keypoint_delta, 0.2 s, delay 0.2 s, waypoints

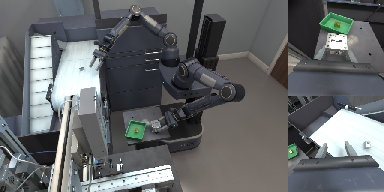R -356 717 1086, -49 61 -63, -79 0 61, 58. L 87 973 769, -82 56 -13, -16 0 99, 60. Camera 1660, -1 67 74, 100 1 0

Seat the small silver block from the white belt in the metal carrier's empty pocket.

R440506556472500509487500525 L500502500502500490499499510
